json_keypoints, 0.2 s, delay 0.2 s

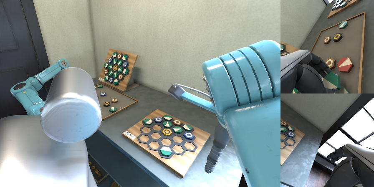R 481 -297 296, 0 0 -100, 100 0 0, 96, tips 15 -12 123, 21 106 124, 4 106 125. L 400 628 59, 0 1 -100, -88 47 1, 39, tips 15 -20 124, 21 -74 126, 4 -74 125. Base. Camera 199 -374 550, 51 73 -46, 83 -56 3
{"right": {"points": [481.5, -297.1, 415.8, 423.5, -297.2, 295.8, 539.5, -297.2, 295.8], "thumb": [15.1, -11.9, 123.1], "index": [21.2, 105.6, 124.3], "middle": [4.1, 106.2, 125.3]}, "left": {"points": [400.8, 627.4, 179.4, 374.1, 642.3, 59.6, 426.6, 614.6, 59.2], "thumb": [15.2, -19.6, 124.2], "index": [21.4, -73.6, 125.6], "middle": [3.9, -74.2, 125.1]}, "base": [0.0, 0.0, 0.000]}

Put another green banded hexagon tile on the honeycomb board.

{"right": {"points": [481.6, -297.2, 415.6, 423.6, -297.3, 295.6, 539.6, -297.3, 295.6]}, "left": {"points": [437.7, 532.3, 186.4, 417.5, 541.9, 66.4, 457.4, 522.2, 66.4], "thumb": [16.2, -32.2, 121.8], "index": [21.1, -65.7, 124.3], "middle": [3.9, -69.7, 124.1]}, "base": [0.0, 0.1, 0.000]}
